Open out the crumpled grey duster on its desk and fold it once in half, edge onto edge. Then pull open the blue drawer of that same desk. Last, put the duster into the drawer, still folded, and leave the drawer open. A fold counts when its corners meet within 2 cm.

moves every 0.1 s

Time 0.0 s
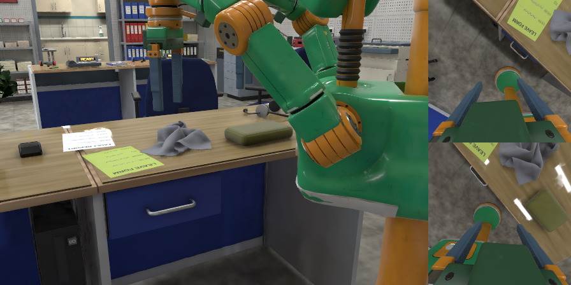C517 R516536488501600500531499595080e560495505 L475537436500600500531500595080e510499405

R501500499500500500497 L501500499500500500496
R500502503500514500500e498502503 L497501510508500500500
R498504509501535500496e497504506 L492503527520499500495e488506486
R496506513501550500500e496505506 L487503539528497498500e482511481
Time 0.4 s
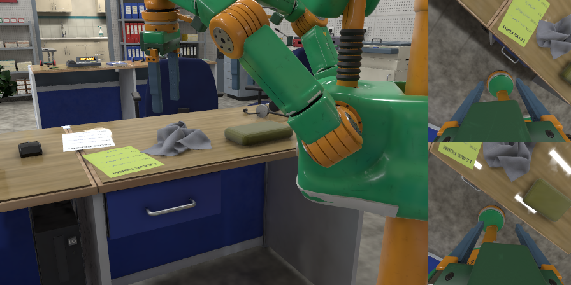C517 R515537491501600501561499580073e559496507 L473538444501598518530483594072e508500402

R494507514501553500497e496505506 L485501541529495497496e481514483
R494508514501553500500e496505505 L485501539528494495500e484514485
R495508514501554500497e496504504 L486501538528493494496
R495509513501555500500e496505505 L486501538527491492500
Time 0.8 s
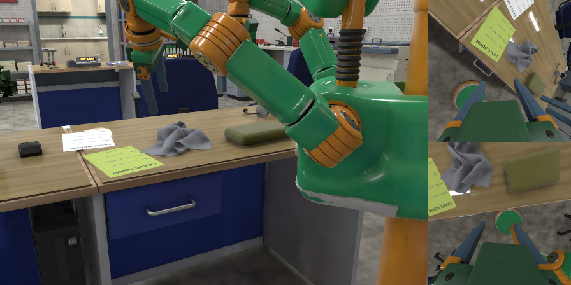C517 R513540497502600501599498513067e558498509 L467539460506584554518446582064e501506396

R494509513501554500496e496504504 L487502536525489490496
R494509513501554500500e495506505 L488504535524488488500
R494510512501554501497e495506505 L488505533523488487496
R493510511501554501500e496505504 L489506531522487485500
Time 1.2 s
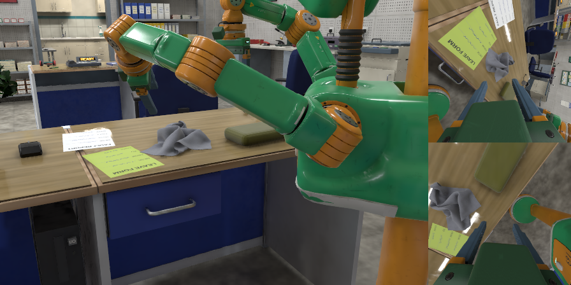C517 R510544502503600501584498446060e557500511 L463541474509564577497423564056e495514394

R493510510501553501496e495504503 L490507530520486483496
R493510510501553501500e495506505 L490508529519485482500
R493511510500553501497e495507505 L490509529518483481496
R493512509500554501500e495506504 L490510528516482479500
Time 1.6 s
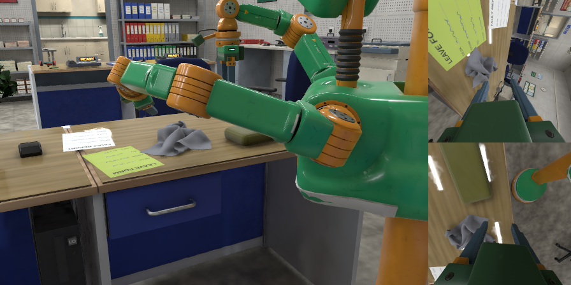C517 R506549507502600499512499401053e555502513 L458545488502537593459415534048e491523393

R492512508500554500497e494507504 L491511528515481478496
R492512508500554500500e494506504 L491513527514480477500
R492513508499552501496e495507505 L491514525512479476496
R492513507499552501500e495509505 L492515523510477475500
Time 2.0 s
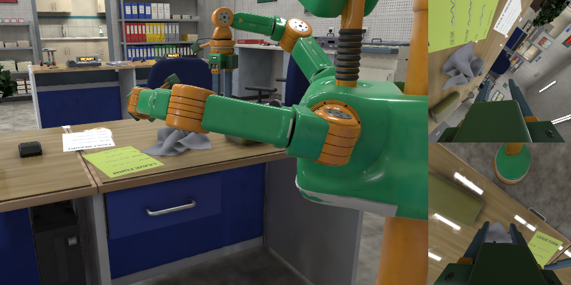C517 R503555511500600498438498421046e553505515 L454551500484522596427432503040e489530397

R492513506499553500497e495508504 L493517521508476474496
R491514505498554500500e494509505 L495518518505475473500
R491514505498553500496e494509505 L497520515503475472496
R491514505497552500500e494511505 L499521510501475473500
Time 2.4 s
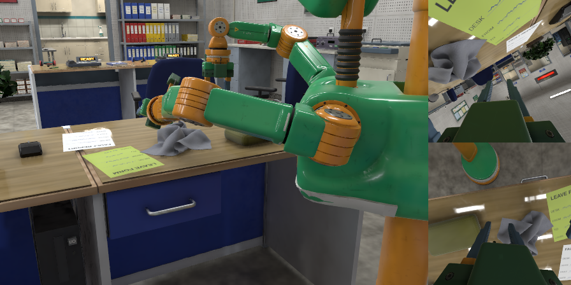C517 R499561514498600495401498487039e551509517 L452559508460528587411465471032e491529406

R491515504497553500497e494510505 L502522505498475472496
R491515503497553499500e494511505 L506522498496475472500e524475533
R491515503496552499500e494509504 L510521493495476473500e520485526
R493511502497539500500 L511517492495483479500e511496515
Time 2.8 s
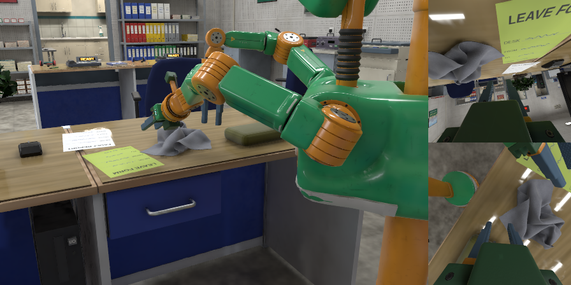C517 R495567516495600493415499552036e549513519 L453567508448548571417494444028e500521418

R497505500499519500500 L508510495497492489500e505500507
hold
hold
hold
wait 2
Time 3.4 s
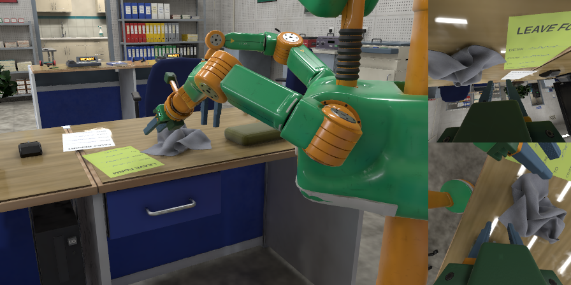C517 R494568516494600493425500566036e549513520 L455569507448555566421500438028e501521420

R502499498 L502499497
hold
L502500498
hold
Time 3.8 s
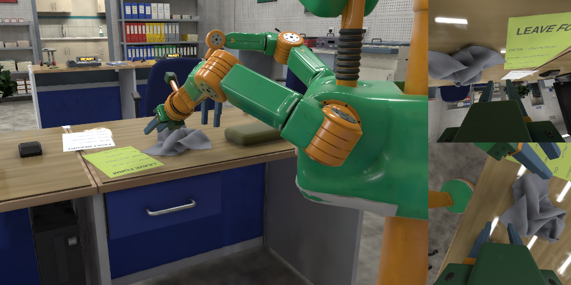C517 R494568516494600493425500566036e550513520 L455569506448555566421500438028e501520420

hold
R499516501502499498500e493510502 L496512506502500501500e497518506
R498531504504497496500e488516503 L491524512504500503497e495536510
R497534504504497497500 L490528511504500503500e495539510
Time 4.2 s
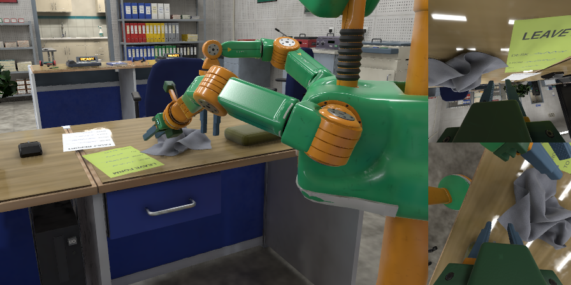C517 R494577517498600497423501564036e547516520 L453576510447552567421500438025e500527422

R498528503503499498500 L493524507e499532507
R500521500 L498519502e500524504
R501517499501500500500 L500517499501500501500e499521501
R501509499 L501510498
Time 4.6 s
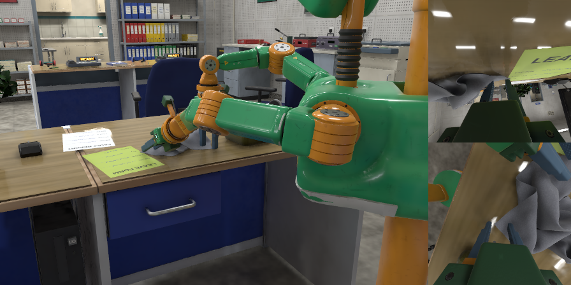C517 R493586517499600499422500563036e545520521 L452584512447550569421500439025e499538424

L501504498
R500501500
hold
R500501499500500500496 L501502498499500500496
L500503498
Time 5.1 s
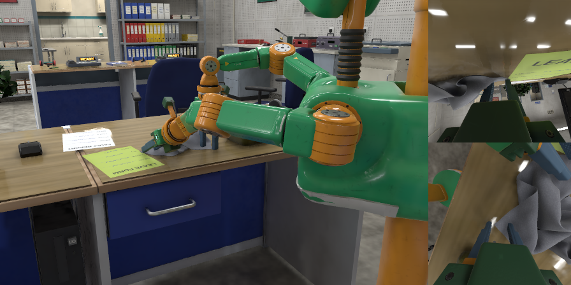C517 R494586517499600499422500563036e545520521 L452584512447549569421500439025e499539424

R499502500500500500486 L500503498500500500490
R498502501
R497502502500500500490 L501504499499500499497
R497502502
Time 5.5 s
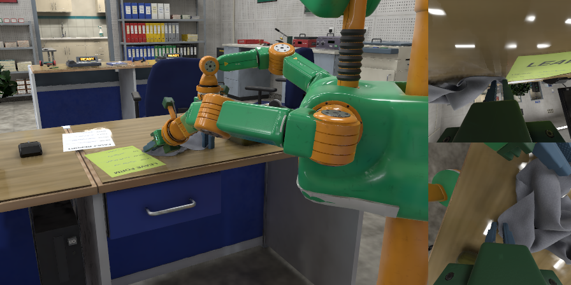C517 R493586518499600499422500563012e544521521 L451584512447549569421500439012e499539424

R498502502500500500495 L502503500499500499495
R497502502
R498502501500500500495
R498502501 L502504500
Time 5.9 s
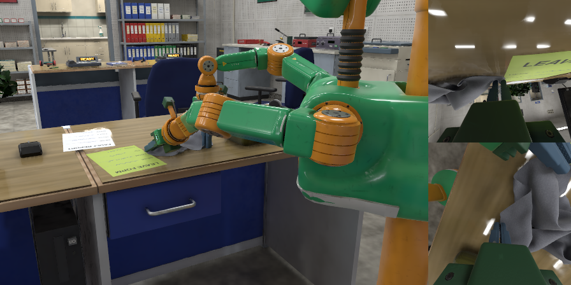C517 R492586519499600499422500563002e544521520 L452584512446549569421500439006e499539424

R498502501
hold
hold
hold
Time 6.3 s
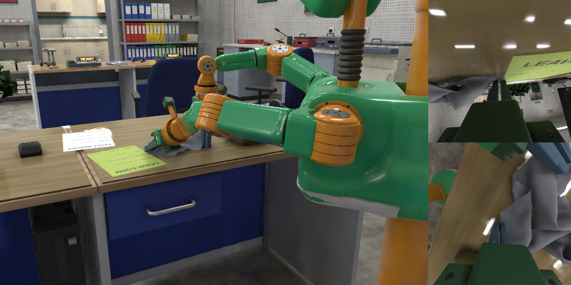C517 R492586519499600499422500563002e543521520 L452584512446549569421499439006e499539424

R501488503500498500500 L506491495499499497500
R502475506501496501500 L509478490499498495500
R503467506502495501500 L510468486499497494495
R504468504502496501500 L511469485499498495500
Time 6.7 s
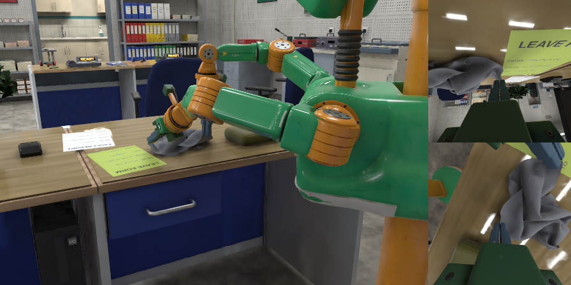C517 R492578522498600500420498560002e545518520 L454577509447553566423503436002e497531420

R503479501 L508480489499499497500
R502492500501499500500
L501499499
hold
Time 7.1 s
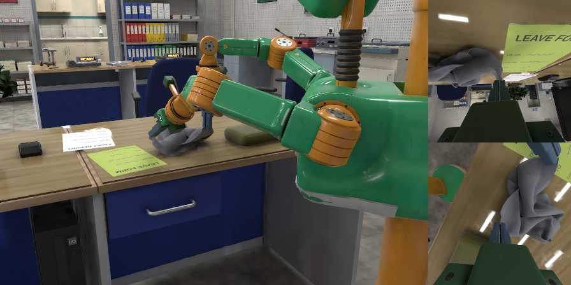C517 R492572523497600501419497558002e545516519 L455572507448555565424504436002e497527418

hold
hold
hold
hold
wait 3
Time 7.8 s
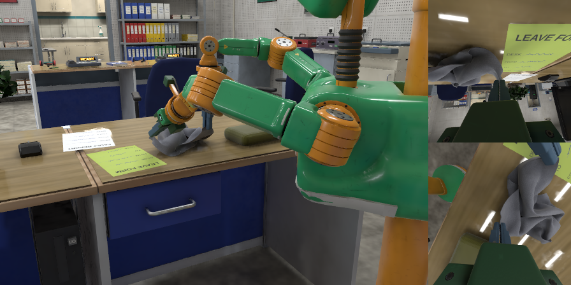C517 R492572522497600501419497558002e545516519 L455571506448555565424504436002e497527418

R493481508506493503500 L505481490502492492500
R484463517513485507500 L509462481503483484500
R481455519516482509500 L513454476503480481500
R481456519517482509500 L513455476503480481500
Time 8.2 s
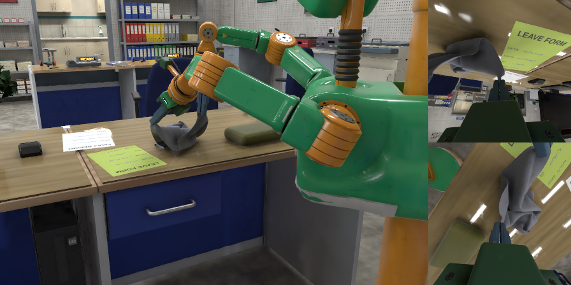C517 R488563527491599511412487545002e544512515 L457562502447561559436516425002e499519415

R479456519517482509500 L512455476504479481500
R477456517519482509500 L511457477506479480500
R475457511522483508500 L509458479511478482500
R473458506525483508500 L506459479517476484500e509481492
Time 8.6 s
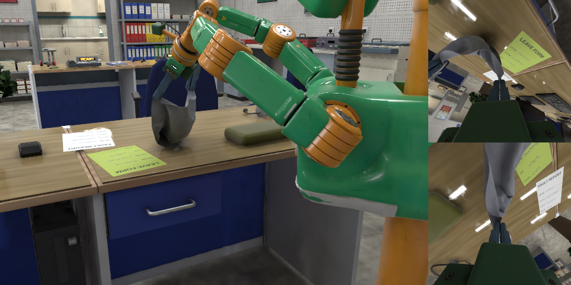C517 R479544535475592530406469516002e541507509 L462543493450572548467536412002e504510414

R472459502526482507500 L504460479519475485500e508482488
R471459500527482507500 L503460479520475484500e508485489
R469461499526482507500 L502463480521475484500e508488491
R467463497526481507500 L501466481521475484500e507489492
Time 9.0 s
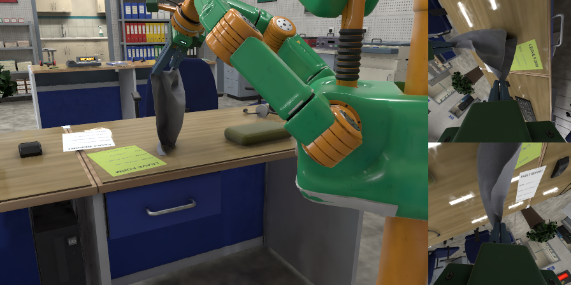C517 R465526536455571554411462475002e539504502 L463524484449570549515564424002e507503409

R465469492525480507500 L499473481520478483500e503493491
R461475486525478506500 L496479480521481480500
R458480482524477505500 L494484480522482479500
R458483480523477504500 L493488480521483479500
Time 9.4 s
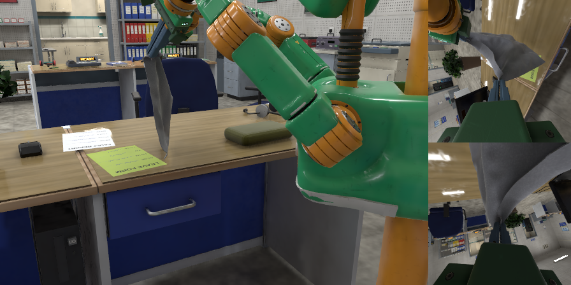C517 R449515531434548557427472438002e537504500 L461514476453569555553572456002e507501403

R461487480521479505500 L492492483521483478500
R464492481519481506500 L491496485520484477500
R466496482517482507500 L490499486520484477500
R470499484514484507500 L490501488518485478500
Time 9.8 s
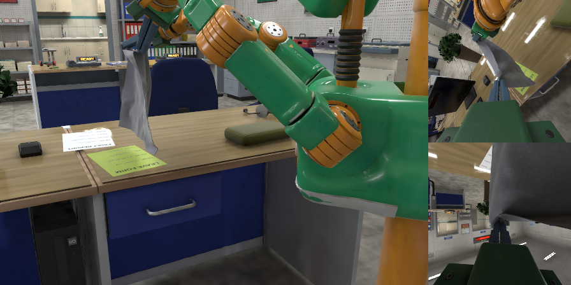C517 R433512524417528547448489415002e533508499 L457512470461566565582557492002e503503396

R482500488508489505500 L495501492511490486500
L499501497504496495500
L502500499
hold
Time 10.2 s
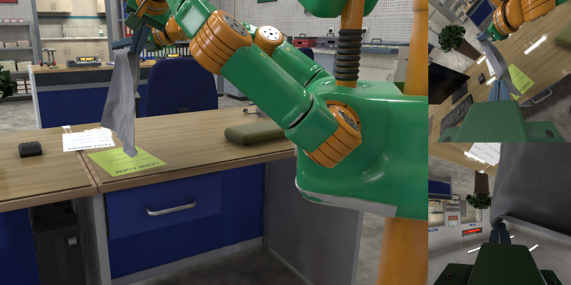C517 R428512521411522541457493410002e532510500 L455512468463564568589546505002e501505394

hold
hold
hold
R501500500 L501500500
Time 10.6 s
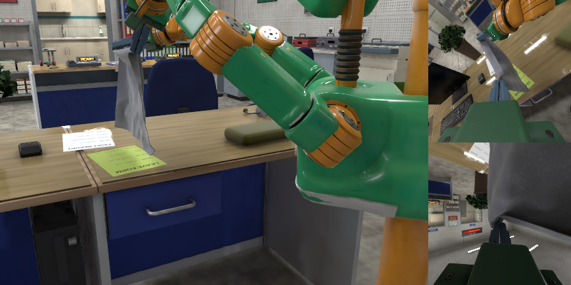C517 R428512521411522540457492410002e532510500 L455512468463564567589546505002e501505394

hold
hold
hold
hold
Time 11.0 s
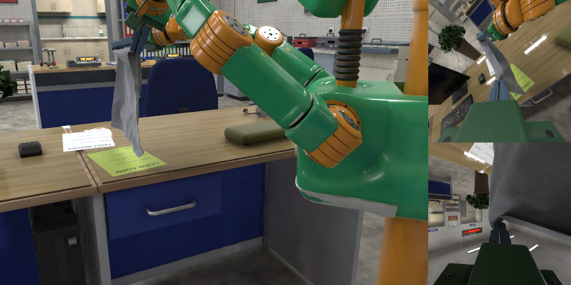C517 R428512521411522540457492410002e532510500 L455512468463564567589546505002e501505394

hold
hold
hold
hold
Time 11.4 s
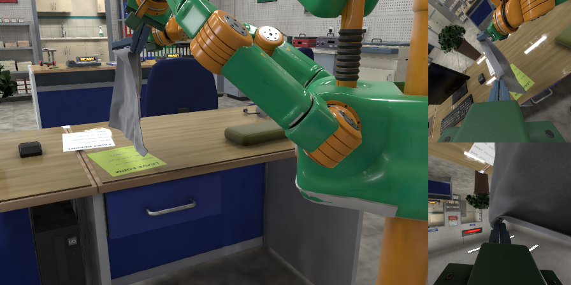C517 R428512521411522540457492410002e532510500 L455512468463564567589546505002e501505394

hold
hold
hold
hold
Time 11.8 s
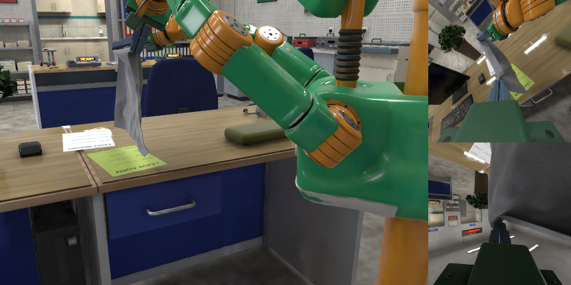C517 R428512521411522540457492410002e532510500 L455512468463564567589546505002e501505394

hold
hold
hold
hold
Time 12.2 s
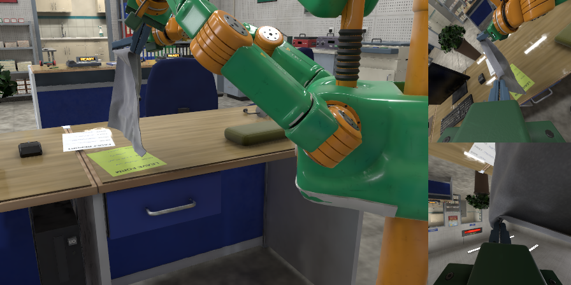C517 R428512521411522540457492410002e532510500 L455512468463564567589546505002e501505394

hold
hold
hold
hold
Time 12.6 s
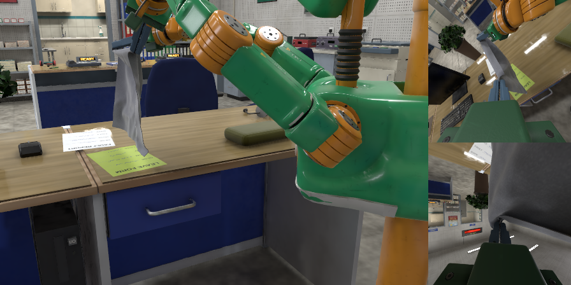C517 R428512521411522540457492410002e532510500 L455512468463564567589546505002e501505394

hold
hold
hold
hold
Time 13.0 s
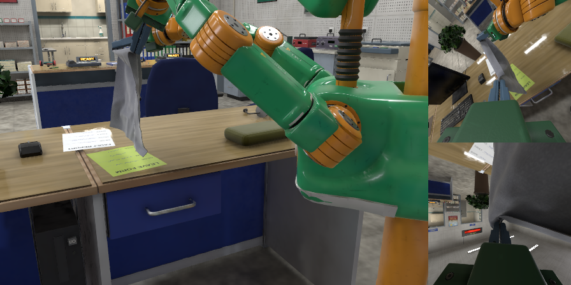C517 R428512521411522540457492410002e532510500 L455512468463564567589546505002e501505394

hold
R506516501497501494500 L506516502498497492500
R511531503494502487500 L511531504496494485500e498503508
R516537506493502484500 L515536508494494483500e499503511
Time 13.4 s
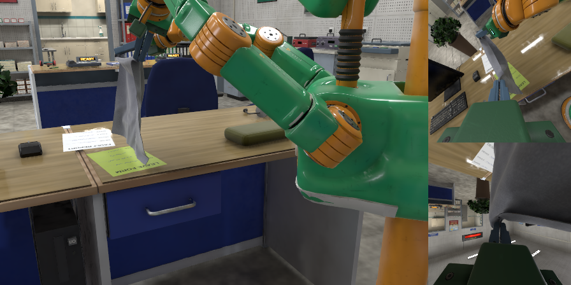C517 R430518522414531541455492411002e532510501 L457518469467569564593537508002e501506395

R522535509492502483500 L521535510492495484500e500503516
R528532512492502481500 L528532513491496486500
R532531514492501480500 L532530515490497488500
R535532515492500481500 L534531516492498490500
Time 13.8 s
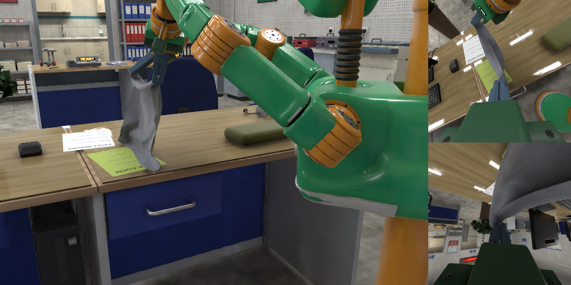C517 R440532527426556538451495413002e534511505 L467532474478582552598519511002e501506402

R536534516493500482500 L534534517494499491500
R536536516493500483500 L535535516497500492500
R535537516493499484500 L535536516499501493500
R536537516494499484500 L535537516499502493500e497508506
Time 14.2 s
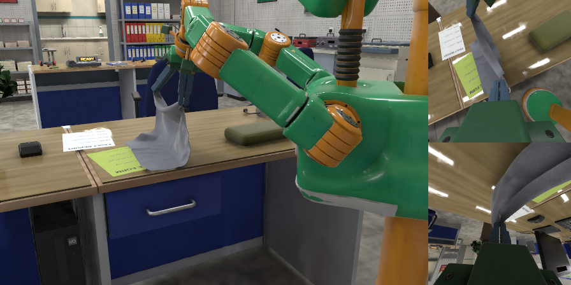C517 R454547535441575531451497413002e540514513 L481547482487587547599509511002e500509405

R536537516494499484500e507508511 L535536517499502493500e499508510
R536537516494500484500 L535536517500502493500e498509513
R535537516494500484500 L535537517500502493500
R535537516494500484500 L535536517500501493500
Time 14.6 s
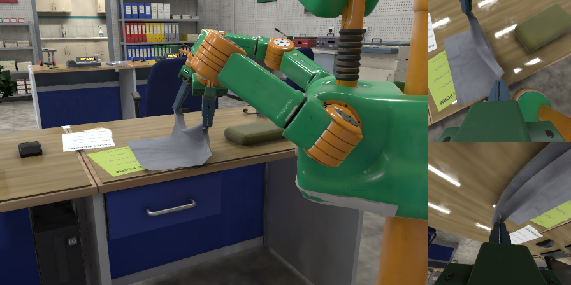C517 R469563542459589523451500413002e543517518 L496563489496589545600500509002e500512410

R535537516494499485500 L535536517500501493500
R534534515495499487500 L533533516501501494500
R531530513495499488500 L530529514503501495500
R526524511496500490500 L526525512505501496500
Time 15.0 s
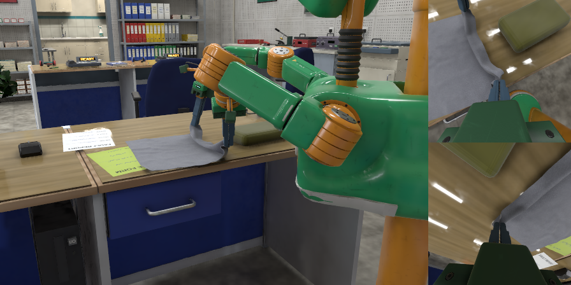C517 R483577549477596514453502412002e545523522 L510577496503589545599492509002e501518417

R521519509498500493500 L522519509507500496500e501506506
R513511505 L513510505
R505503500500500499500
L501500499
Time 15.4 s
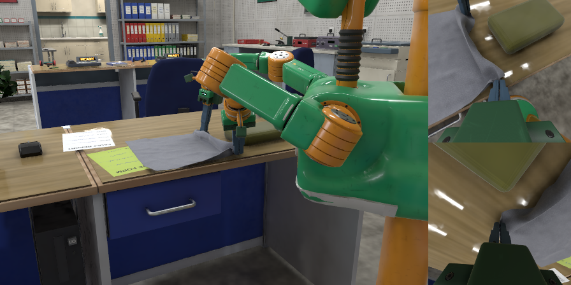C517 R488583552483598512453503412002e545526523 L515583499506586551599488509002e501519419

hold
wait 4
R501499498
hold
hold
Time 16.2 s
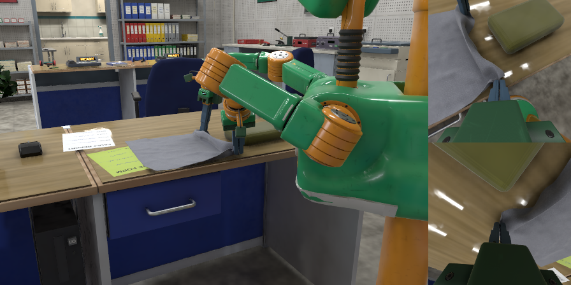C517 R488583552483598512453502412002e545526523 L515583499506586551599488509002e501519419

R506499505 L507499502
R511499512 L513499505
R513499515 L517498506
R512499513 L516498505
